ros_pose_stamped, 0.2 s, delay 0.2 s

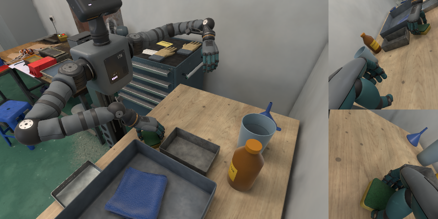R 361 -108 26, 0 0 -100, 59 81 0, 59, tips 15 8 124, 21 82 125, 4 83 125, -13 85 122, -28 84 109. L 419 300 172, 10 -18 -98, -50 84 -21, 36, tips 15 -21 124, 21 -73 126, 4 -72 126, -13 -73 121, -28 -75 109. Camera 741 -482 628, -46 60 -65, 82 57 -6
right_pose: {position: {x: 0.3612, y: -0.1083, z: 0.0258}, orientation: {x: -0.311, y: -0.950, z: 0.000, w: 0.000}}
right_gripper: {position: 0.0594}
right_thumb: {thumb_x: 0.0151, thumb_y: 0.0083, thumb_z: 0.1240}
right_index: {index_x: 0.0212, index_y: 0.0823, index_z: 0.1253}
right_middle: {middle_x: 0.0036, middle_y: 0.0831, middle_z: 0.1251}
right_ring: {ring_x: -0.0129, ring_y: 0.0846, ring_z: 0.1219}
right_little: {little_x: -0.0275, little_y: 0.0838, little_z: 0.1091}
left_pose: {position: {x: 0.4188, y: 0.3002, z: 0.1721}, orientation: {x: -0.264, y: 0.959, z: -0.100, w: 0.027}}
left_gripper: {position: 0.0364}
left_thumb: {thumb_x: 0.0149, thumb_y: -0.0211, thumb_z: 0.1242}
left_index: {index_x: 0.0210, index_y: -0.0726, index_z: 0.1256}
left_middle: {middle_x: 0.0041, middle_y: -0.0724, middle_z: 0.1256}
left_ring: {ring_x: -0.0125, ring_y: -0.0728, ring_z: 0.1213}
left_little: {little_x: -0.0278, little_y: -0.0749, little_z: 0.1090}

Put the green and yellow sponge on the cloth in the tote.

right_pose: {position: {x: 0.3613, y: -0.1085, z: 0.0297}, orientation: {x: -0.311, y: -0.950, z: 0.000, w: 0.000}}
right_gripper: {position: 0.0318}
right_thumb: {thumb_x: 0.0160, thumb_y: 0.0298, thumb_z: 0.1221}
right_index: {index_x: 0.0212, index_y: 0.0720, index_z: 0.1243}
right_middle: {middle_x: 0.0040, middle_y: 0.0781, middle_z: 0.1241}
right_ring: {ring_x: -0.0125, ring_y: 0.0771, ring_z: 0.1220}
right_little: {little_x: -0.0275, little_y: 0.0789, little_z: 0.1091}
left_pose: {position: {x: 0.4190, y: 0.3003, z: 0.1720}, orientation: {x: -0.264, y: 0.959, z: -0.101, w: 0.027}}
left_gripper: {position: 0.0369}
left_thumb: {thumb_x: 0.0149, thumb_y: -0.0203, thumb_z: 0.1243}
left_index: {index_x: 0.0211, index_y: -0.0725, index_z: 0.1256}
left_middle: {middle_x: 0.0041, middle_y: -0.0723, middle_z: 0.1256}
left_ring: {ring_x: -0.0130, ring_y: -0.0724, ring_z: 0.1219}
left_little: {little_x: -0.0277, little_y: -0.0744, little_z: 0.1089}
